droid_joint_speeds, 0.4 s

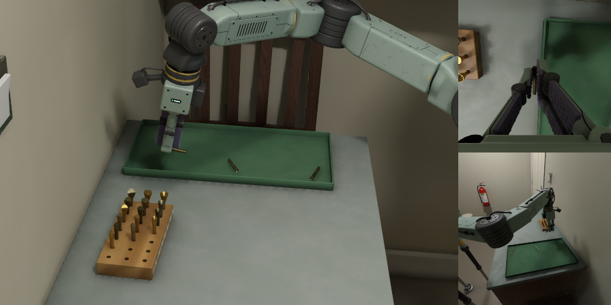R joints 43 100 -82 91 88 -95 -134, 812 0 99, 18 -11 -98, 2 -99 12, 5. Torso joints 598. Base. Camera 635 1270 790, 4 -87 -49, -100 -7 4

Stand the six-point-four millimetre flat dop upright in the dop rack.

[-0.24, 0.14, -0.16, 0.45, -0.54, 0.17, 0.76, 1.00, 0.005, 0.000, 0.000, 0.000]
